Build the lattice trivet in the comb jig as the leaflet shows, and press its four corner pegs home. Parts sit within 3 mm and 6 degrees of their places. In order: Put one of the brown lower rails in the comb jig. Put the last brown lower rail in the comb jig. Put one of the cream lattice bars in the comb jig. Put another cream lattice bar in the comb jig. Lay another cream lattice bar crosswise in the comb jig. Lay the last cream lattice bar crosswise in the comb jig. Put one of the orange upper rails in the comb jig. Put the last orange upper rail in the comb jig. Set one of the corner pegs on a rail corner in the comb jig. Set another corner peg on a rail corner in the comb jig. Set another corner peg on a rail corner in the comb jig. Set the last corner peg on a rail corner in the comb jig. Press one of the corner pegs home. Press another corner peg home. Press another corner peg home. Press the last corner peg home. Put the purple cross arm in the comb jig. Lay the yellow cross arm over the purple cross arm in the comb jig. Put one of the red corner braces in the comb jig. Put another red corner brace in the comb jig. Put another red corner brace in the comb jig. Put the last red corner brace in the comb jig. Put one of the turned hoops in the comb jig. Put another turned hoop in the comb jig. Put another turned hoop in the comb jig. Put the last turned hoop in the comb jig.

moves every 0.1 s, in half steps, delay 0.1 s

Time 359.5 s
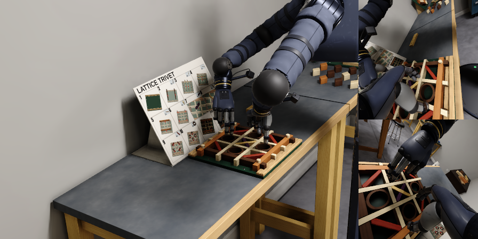C523 R537696687498600500497500400069t515505625i523589626m506588625r490540566l479539560e582637774 L565696665501600502502502400069t515495624i524412626m506412626r490460566l479461559e554617568

R500492500 L500494500
hold
L500498500
hold
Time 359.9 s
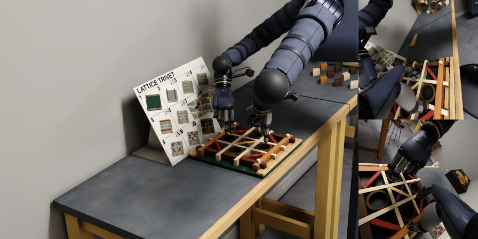C523 R536694687498600500497500400069t515505625i523589626m506588625r490540566l479539560e581636774 L565695665501600502502502400069t515495624i524412626m506412626r490460566l479461559e554616567

hold
hold
R508496508t500491500i500509500m500510500 L494496492500502500500t500508500i500492500m500492500
R517490521500502500500t500486499i500512500m500516500 L484488481t500515500i500485500m500485500
R531480538501504498500t500487499 L472478465498504501500
